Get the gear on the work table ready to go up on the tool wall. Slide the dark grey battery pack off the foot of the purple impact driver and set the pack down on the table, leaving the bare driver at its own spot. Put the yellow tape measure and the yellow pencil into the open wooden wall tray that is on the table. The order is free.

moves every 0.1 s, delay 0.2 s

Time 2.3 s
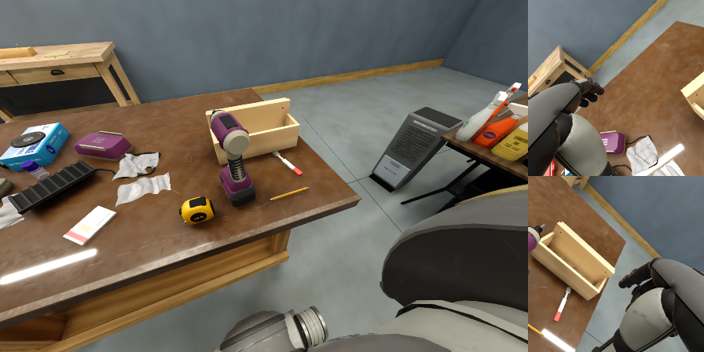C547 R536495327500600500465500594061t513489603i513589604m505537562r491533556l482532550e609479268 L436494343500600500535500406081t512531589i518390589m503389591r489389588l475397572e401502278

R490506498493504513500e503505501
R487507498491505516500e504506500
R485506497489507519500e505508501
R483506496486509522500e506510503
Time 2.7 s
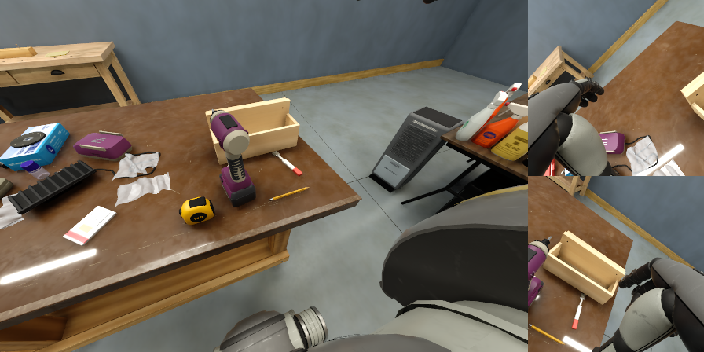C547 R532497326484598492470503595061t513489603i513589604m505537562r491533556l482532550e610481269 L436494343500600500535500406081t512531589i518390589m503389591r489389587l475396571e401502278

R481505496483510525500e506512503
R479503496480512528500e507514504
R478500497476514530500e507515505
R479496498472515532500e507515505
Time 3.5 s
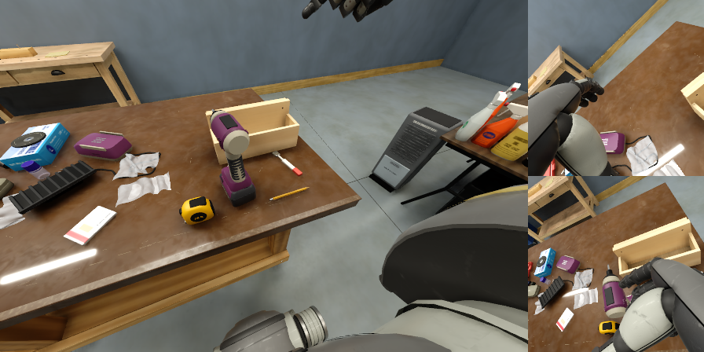C547 R513496323413535466486550586061t513489603i513589604m505537562r491533556l482532550e615492273 L436494343500600500535500406081t512531589i518390589m503389591r489389587l474395571e401502279

R494491517451518535500e506522508
R499494522447517534500e505521508
R502501527444516534500e504523509
R504509531441515534500
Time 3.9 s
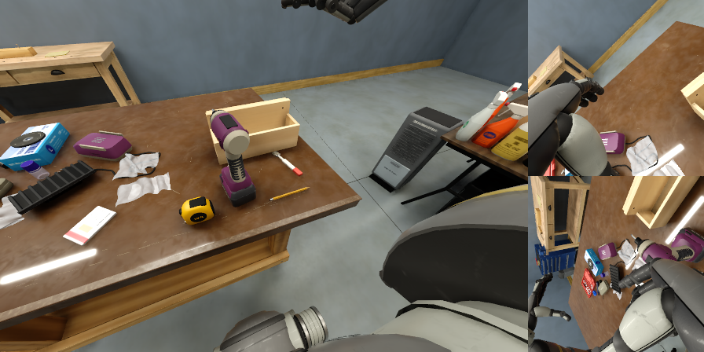C547 R509490329404474485471582549061t513489603i513589604m505537562r491533556l482532550e618500275 L436494343500600500535500406081t512531589i518390589m503389591r489389587l474395570e401502278

R506517532440514534500
R508526531438513533500
R507535528437513532500
R505545525437512531500
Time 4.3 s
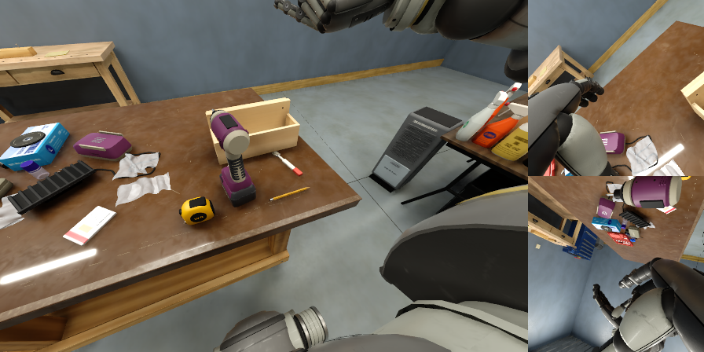C547 R512493345437445554427565481061t513489603i513589604m505537562r491533556l482532550e619510279 L436494343500600500535500406081t512531589i518390589m503389591r489389587l474395570e401502278

R503553520438512530500
R501557513439513528500
R502556508442515526500
R506553507448519523500
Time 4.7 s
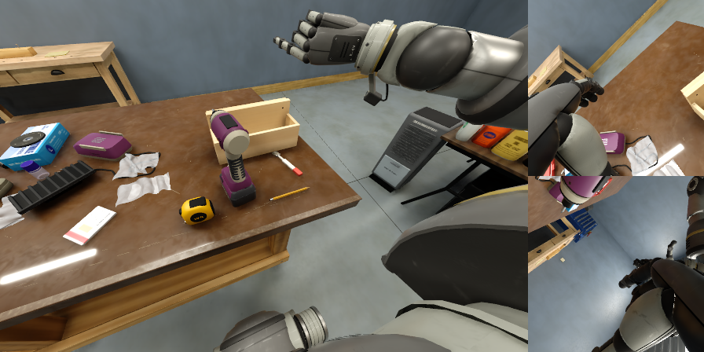C547 R515516357467497594406495467061t513489603i513589604m505537562r491533556l482532550e619521284 L436494343500600500535500406081t512531589i518390589m503389591r489389587l474395570e401502278

R509551505453522519500
R508550500457523516500
R507546496461523513500e493513511
R506542492464522510500e495510510
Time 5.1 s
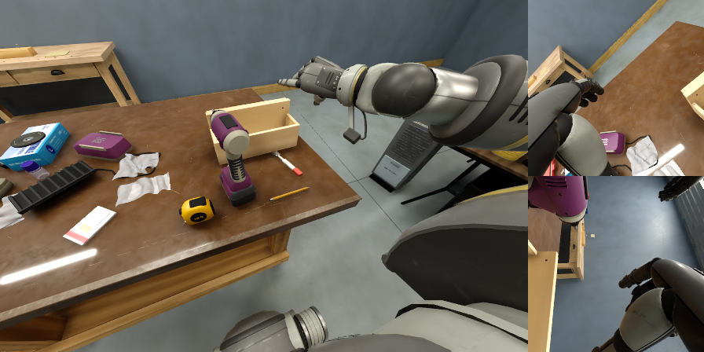C547 R518541359484559579413454516061t513489603i513589604m505537562r491533556l482532550e617528288 L436494343500600500535500406081t512531589i518390589m503389591r489389587l474395570e401502278

R506538488468521508500e493509510
R505536485472520506500e492510510
R505531485475519503500e493508510
R505526484478517502500e493505509
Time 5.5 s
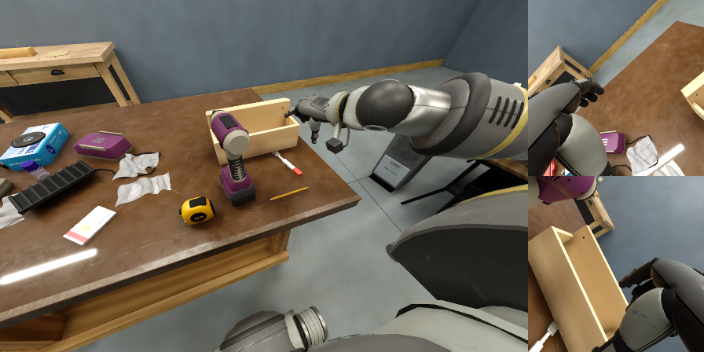C547 R521560354493590543433463565061t513489603i513589604m505537562r491533556l482532550e615533292 L436494343500600500535500406081t512531589i518390589m503389591r489389587l474395570e401502278

R505522484482515501500e495503507
R504518485485513500500e494504507
R504514488487511499500e495504506
R504512490490509498500e495502506
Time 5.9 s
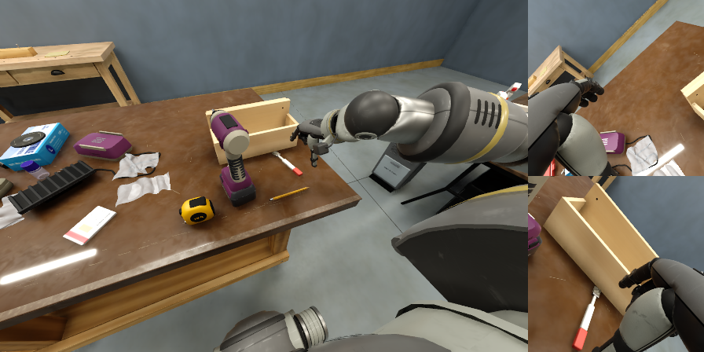C547 R523571346497599515453485587061t513489603i513589604m505537562r491533556l482532550e612536296 L436494343500600500535500406081t512531589i518390589m503389591r489389587l474395570e401502278

R503508492493507499500
R501505495495505499500
R501503497
hold
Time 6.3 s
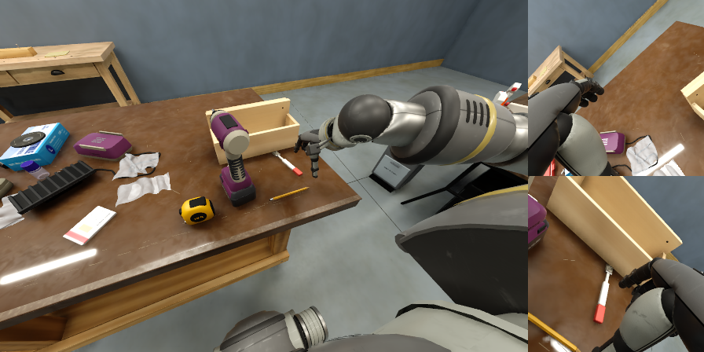C547 R525576341499600502465498594061t513489603i513589604m505537562r491533556l482532550e611537298 L436494343500600500535500406081t512531589i518390589m503389591r489389587l474395570e401502278

R500500500500500500500
hold
hold
R500508500t500502501i500498501 L501507498500504500500t500498502i500502502m500502502r500502502l501503503e493502495
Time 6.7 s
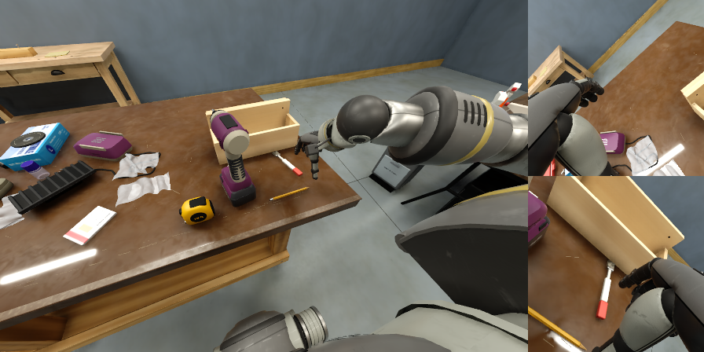C547 R525577341500600500466500594061t513489603i513589604m505537562r491533556l482532550e610537298 L436494343500600500535500406081t512531589i518390589m503389591r489389587l474395570e401502278

R500517500t500506501i500495501 L503514495501508501500t500495505i500506505m500506505r500506505l501505505e486503489
R500525500t500508501i500492500 L503521492502511501500t500491507i500509507m500509507r500509507l501505505e480505484
R500529500t500510496i500490495 L504526490502514501500t500493507i500504504m500505504r500505504l501504504e479512484
R500530499t500510494i500490490 L505531488502516501500t500499501i500504503m500505504r500504504e480521487
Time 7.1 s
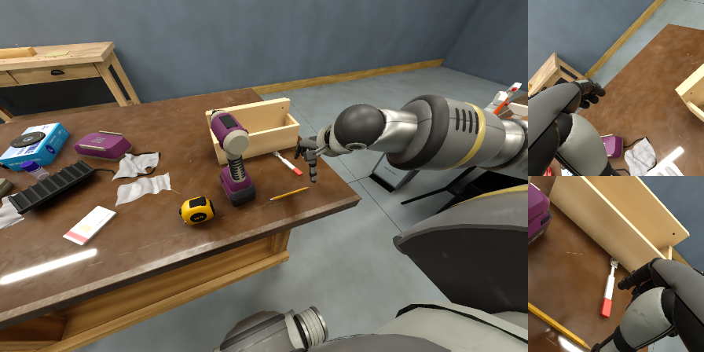C547 R525580341500600500466500594058t513491604i513587605m505537562r491533556l482532550e610538298 L437497342499600500530501405081t512530590i518392591m503391593r489391589l475399575e398502276

R500527500t500507494i499491487 L506533488502518501500t500501499i500503502r500503502e481526488
R500521500i500491491 L506533488502518501500t500500499e483527488
R500515500t496494494i501491495 L506533488502518501500t500497501e485526487
R500508499t499495491i501490499 L506533487502518501500t500497502
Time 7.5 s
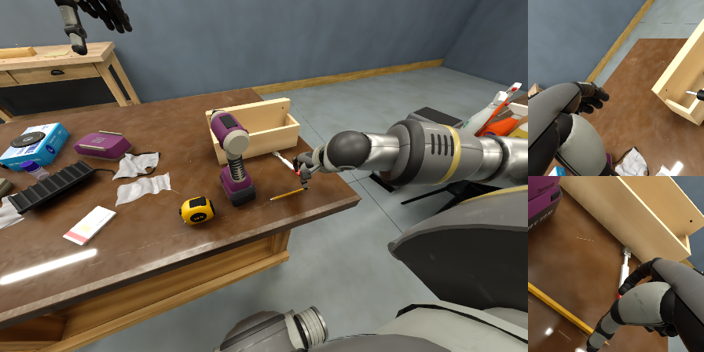C547 R525594341500600500466500594031t517510604i513571594m505537562r491533556l482532550e610542298 L439512337498600505503505400081t512525595i518399597m503399599r489399595l477404579e390510270

Rt499499489i501490500 L505534487502518501500t500498502e488530487
Rt500505491i501495500 L505534488502518502500e490531488
Rt501508494i501495500 L505534489502518502500t500502499i500501501m500501500e491527486
Rt501510496 L506533488501518501500t500495502i500505503m500503501
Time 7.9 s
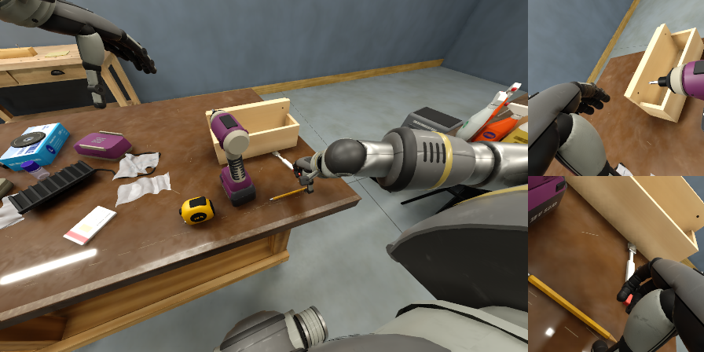C547 R525597341500600500466500594030t513506597i514560592m505537562r491533556l482532550e610543298 L441525332498600508479507402081t512522597i518400597m503400599r489399596l477404579e383523264

Rt501510499 L506533487501518501500t500499500i500500501m500500499
Rt501511500 L505534488502518501500m500499500
Rt500501500i501496499r500501499 L505534488502518501500t500502499i500498498
Rt500506497i502490495m500500498r500500498l501501498 L506533488502518502500
